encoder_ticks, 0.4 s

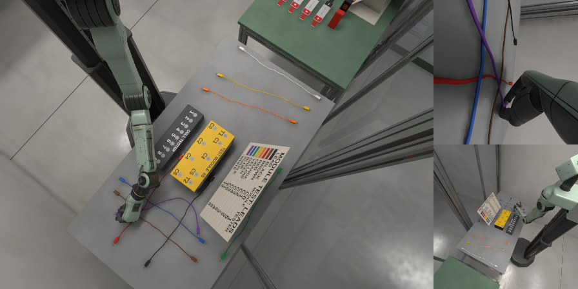R joints 43 10 67 -63 -46 17, 371 -510 16, -54 -58 -61, 71 -70 4, 0, tips 19 44 148, 21 70 151, 8 52 83, -13 49 73. Torso joints 803. Base. Camera 682 -191 1289, -14 17 -98, 76 65 0
2540,2167,2815,1328,1521,2242,0,19,44,148,21,70,151,8,52,83,-13,49,73,803,0,0,2048

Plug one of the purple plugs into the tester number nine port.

2542,2160,2833,1344,1519,2228,0,24,78,133,29,32,131,8,52,78,-13,50,69,802,0,0,2048
